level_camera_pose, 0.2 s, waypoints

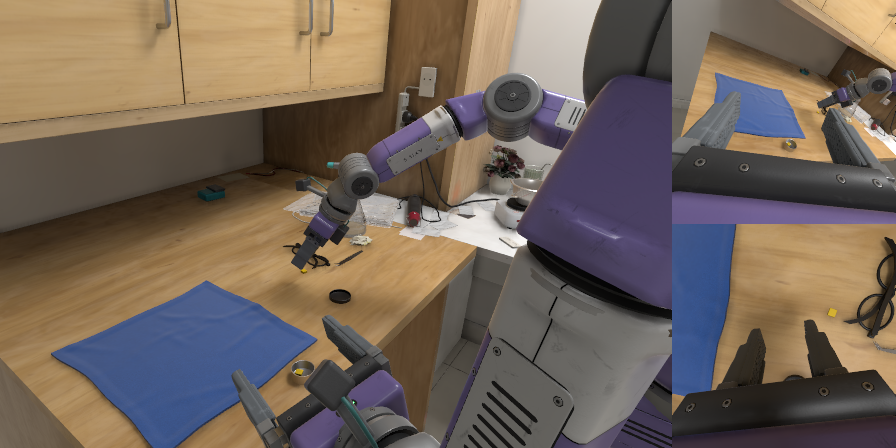R -50 442 844, -46 87 14, 30 0 95, 46. L -32 299 349, -54 7 84, 80 -26 54, 94. Camera 1279, 2 40 92, 100 -4 0
R488611461454587514530500595046 L492575337446507584580474554094

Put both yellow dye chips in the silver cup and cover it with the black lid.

R487615473452586515531500595046
